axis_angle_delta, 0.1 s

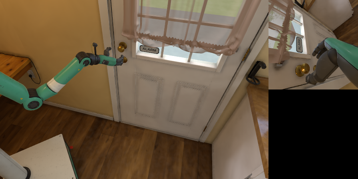R 817 119 1079, 68 71 -18, 56 -67 -49, 78, tips 21 8 154, 30 106 155, 6 105 155. Camera 419 -849 1807, 34 60 -72, 87 -49 1

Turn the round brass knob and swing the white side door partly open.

position: 2.8 2.1 -1.3; rotation: 0.67 -0.74 -0.08 6.3; gripper: 7.1; thumb: 0.0 0.2 0.0; index: 0.0 -0.3 0.0; middle: 0.0 -0.1 0.0
